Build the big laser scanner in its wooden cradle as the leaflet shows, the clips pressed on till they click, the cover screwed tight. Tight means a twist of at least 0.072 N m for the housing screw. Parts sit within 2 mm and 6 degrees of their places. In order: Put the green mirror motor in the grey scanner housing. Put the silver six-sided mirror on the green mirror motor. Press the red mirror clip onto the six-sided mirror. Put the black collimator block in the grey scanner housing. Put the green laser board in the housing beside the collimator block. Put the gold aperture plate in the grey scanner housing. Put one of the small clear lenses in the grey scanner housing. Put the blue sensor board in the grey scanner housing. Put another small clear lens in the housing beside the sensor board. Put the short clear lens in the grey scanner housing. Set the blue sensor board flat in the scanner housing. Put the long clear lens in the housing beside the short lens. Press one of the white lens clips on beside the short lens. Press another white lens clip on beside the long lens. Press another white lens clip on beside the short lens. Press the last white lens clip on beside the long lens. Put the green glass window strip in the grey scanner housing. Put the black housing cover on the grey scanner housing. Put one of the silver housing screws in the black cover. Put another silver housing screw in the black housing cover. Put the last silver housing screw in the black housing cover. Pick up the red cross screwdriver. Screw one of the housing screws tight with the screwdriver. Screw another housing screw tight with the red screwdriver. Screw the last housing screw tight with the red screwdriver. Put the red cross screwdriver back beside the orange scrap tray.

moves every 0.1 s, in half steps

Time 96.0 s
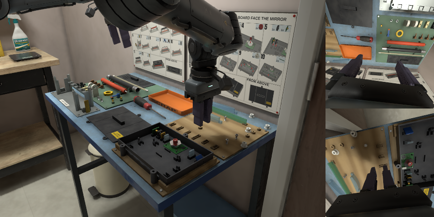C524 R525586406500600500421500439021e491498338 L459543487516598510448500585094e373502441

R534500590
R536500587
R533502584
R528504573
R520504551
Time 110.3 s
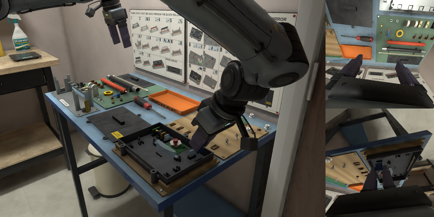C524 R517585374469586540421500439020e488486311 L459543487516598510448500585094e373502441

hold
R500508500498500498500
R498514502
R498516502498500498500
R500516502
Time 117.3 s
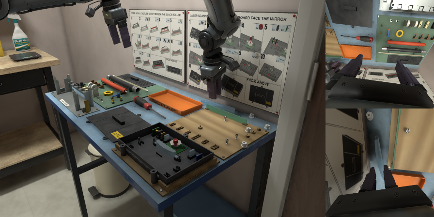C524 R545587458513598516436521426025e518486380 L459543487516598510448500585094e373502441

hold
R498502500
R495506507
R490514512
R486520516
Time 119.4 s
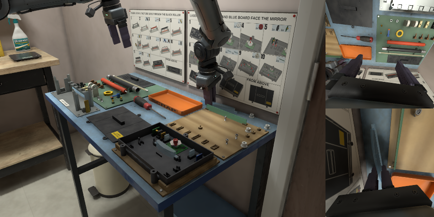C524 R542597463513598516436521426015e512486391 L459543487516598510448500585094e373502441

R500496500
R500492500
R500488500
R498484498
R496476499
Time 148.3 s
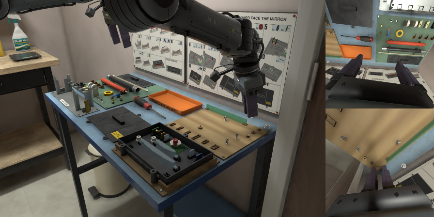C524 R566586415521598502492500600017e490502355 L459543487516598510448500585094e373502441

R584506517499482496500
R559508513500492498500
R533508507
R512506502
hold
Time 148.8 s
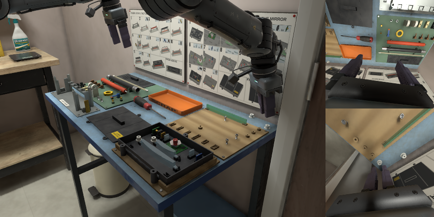C524 R577587417522597503486500599017e502498363 L459543487516598510448500585094e373502441

hold
R500508500500500500504
R502518500
R504528499
R504534501
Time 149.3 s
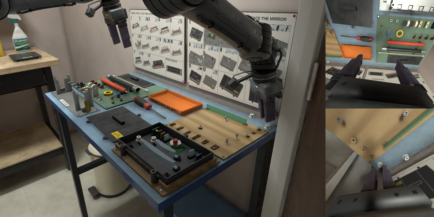C524 R578592417522597503486500599021e503497364 L459543487516598510448500585094e373502441

R506534501
R506530501
R504524499
R504516499
R502508500
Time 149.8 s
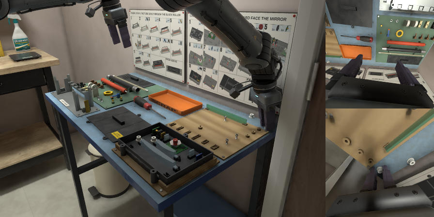C524 R579599417522597503486500599021e507495370 L459543487516598510448500585094e373502441

hold
hold
hold
R500500500500500500479
hold
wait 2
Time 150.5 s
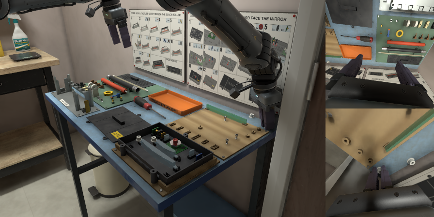C524 R579599417522597503486500599012e507495371 L459543487516598510448500585094e373502441

hold
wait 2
R500496500
R500492500
R497486496
R495480495
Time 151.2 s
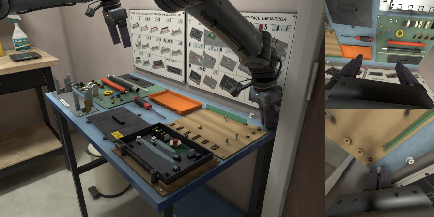C524 R579597417522597503486500599012e506495369 L459543487516598510448500585094e373502441

R495476495
R493464495
R489448494500504500500
R469450481500514500500
R440472465500528500500
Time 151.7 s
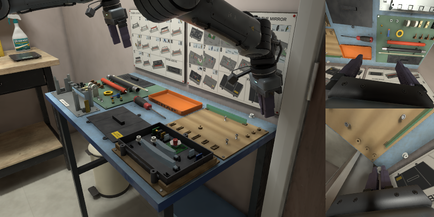C524 R575586415523597502491500600012e499499360 L459543487516598510448500585094e373502441

R416492453500536500500
R409500448500540500500
R409502448500542500500
R409502448500544502500e433502446
R409502448498542502500
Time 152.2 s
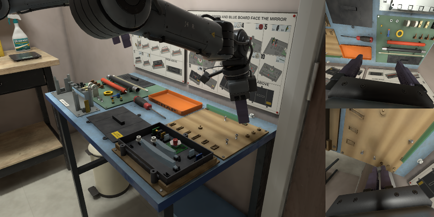C524 R551585401522597494528500596012e478503344 L459543487516598510448500585094e373502441

R410502445498542500500
R409504448500542500500
R409504448500542500500
R411502447500540500500
R411502447500540500500
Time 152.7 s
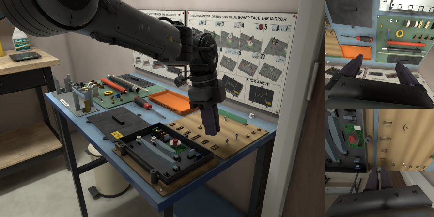C524 R527585386518597486563500578012e461499330 L459543487516598510448500585094e373502441

R413506451498536500500
R418512454498528500500
R433516462500518500500
R453516473500508500500e478484479
R475512486
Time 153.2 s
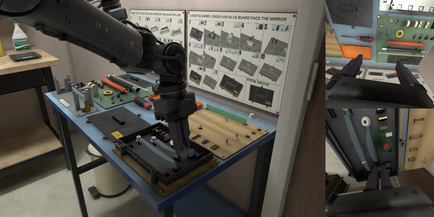C524 R507588375514597482579500562012e451494322 L458543487516598510448500585094e373502441

hold
hold
hold
hold
R500502500
R498506502
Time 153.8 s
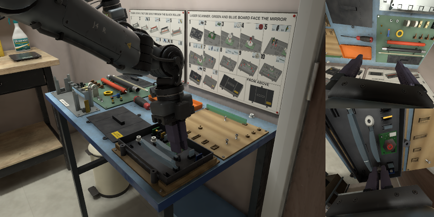C524 R506589374514597482579500562012e451493321 L459543487516598510448500585094e373501441

R498508502
R498510502
R500510502
R500510500
R500508500
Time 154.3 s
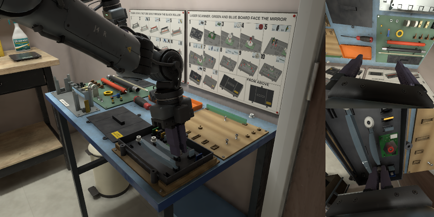C524 R506592375514597482579500562012e451494323 L459543487516598510448500585094e373501441

R500508500
R500510500
R500510500
R498510500
R498510500
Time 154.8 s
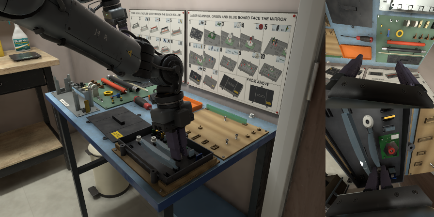C524 R506594375514597482579500562012e451495324 L459543487516598510448500585094e373501441

R498508500
hold
hold
R498500500
hold
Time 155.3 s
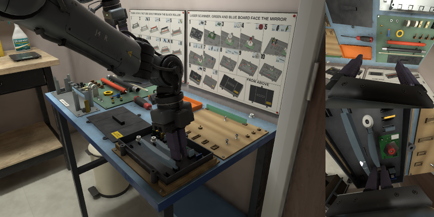C524 R506594375514597482579500562012e451495324 L459543487516598510448500585094e373502441

hold
hold
R500500502500500500514
R500500502500500500506
hold
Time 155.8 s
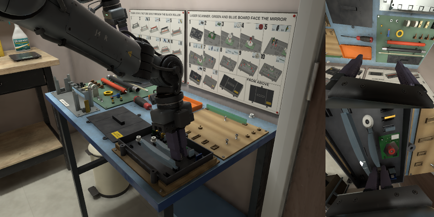C524 R506594375514597482579500562011e451495324 L459543487516598510448500585094e373501441

hold
hold
hold
hold
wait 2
R498496498
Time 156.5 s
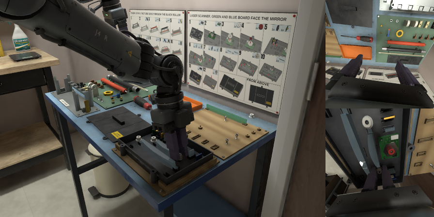C524 R506594375514597482579500562018e451495324 L459543487516598510448500585094e373501441

R498490498500500502500
R500478500
R505468505500496500500
R519460515500488498500
R535464529499474496500
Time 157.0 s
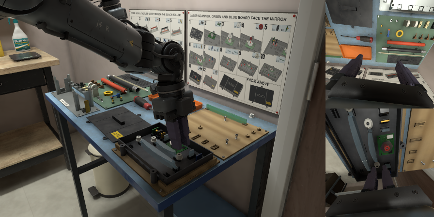C524 R508586377516597483574500567018e453494321 L458543487516598510448500585094e373501441

R559480552499458494500
R573494567499446494500
R580500572499442494500
R580500572499440494500e563514529
R578500573499440494500
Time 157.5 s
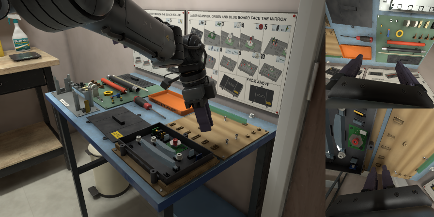C524 R529585395528596494530498595018e470497326 L459543487516598510448500585094e373501441

R578498573501442494500
R576500573501442494500
R576500573501442494500
R576498573501440492500
R574498573501440492500
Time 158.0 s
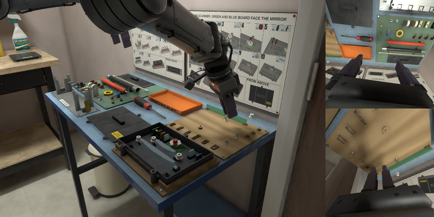C524 R550585416533594511474498597018e486500337 L459543487516598510448500585094e372501441

R574500573499442494500e573492549
R572500572499446496500e574488557
R569504568501456496500
R558510558501470496500
R541510540500486498500
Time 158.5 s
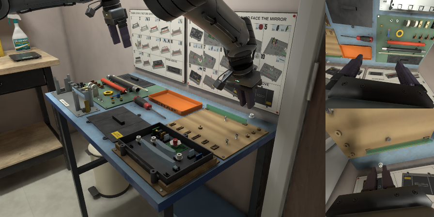C524 R568586433530592523439500579018e503497353 L459543487516598510448500585094e372501441

R526506522
hold
hold
R500502498500500500500
hold
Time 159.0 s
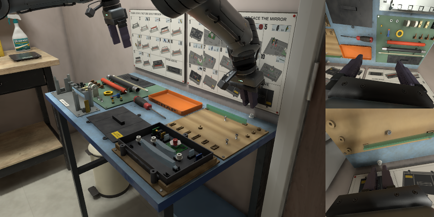C524 R570587435530592523438500579018e506496358 L459543487516598510448500585094e373501441

hold
R500508502
R502518502
R505528503
R507534503
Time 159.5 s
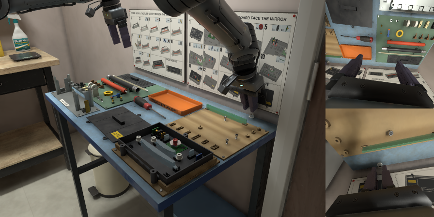C524 R571592436530592523438500579018e506496361 L459543487516598510448500585094e373501441

R507534505
R507528505
R505522505
R505516503
R504508501
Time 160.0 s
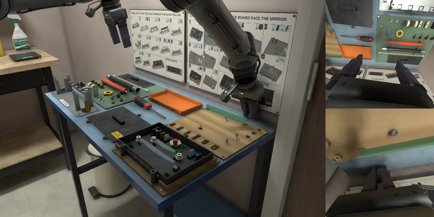C524 R572598437530592524438500579018e508494369 L459543487516598510448500585094e373501441

hold
R500502498
hold
R500500500500500500483
hold
R500500500
hold
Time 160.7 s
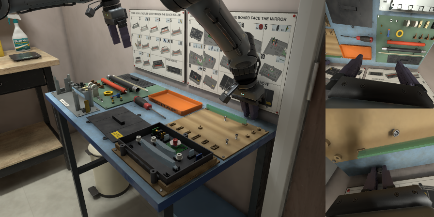C524 R572599437530592523438500579018e508494369 L459543487516598510448500585094e373501441

hold
hold
R500498500
R500496500
R500494500
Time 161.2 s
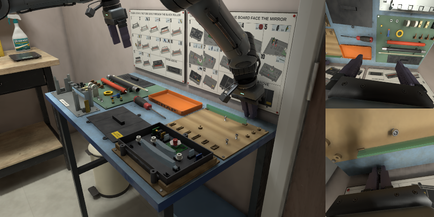C524 R572598437530592523438500579012e508494369 L459543487516598510448500585094e373501441

R498490498
R495484495
R491478493
R491470491
R490456489500502500500
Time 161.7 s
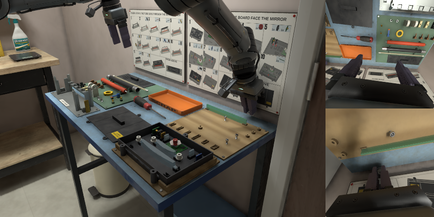C524 R571593436530592523438500579012e506496362 L459543487516598510448500585094e373501441

R485446484500510500500
R466460461500528500500
R442482438500544500500e446514427
R429496424500552500500
R429500422500554500500
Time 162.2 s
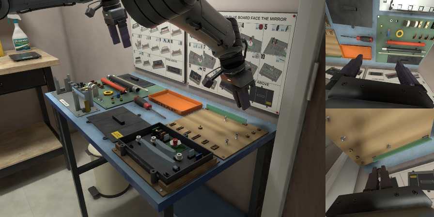C524 R559584423536592514464500593012e495499345 L458543487516598510448500585094e373501441

R429504422500554500500
R427504420500554500500
R427504420500556500500
R427502420500554500500e469490454
R427502422498554500500e475488455
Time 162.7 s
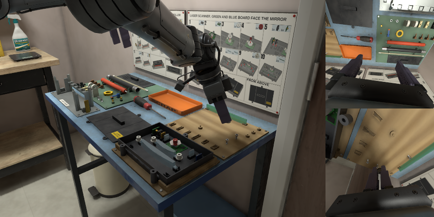C524 R540584401538593495515499599012e482498330 L459543487516598510448500585094e373501441

R427502422498554500500e476488461
R425502423498554500500e476488465
R425502423498554500500e477486467
R425502423500554500500
R425504425500552500500
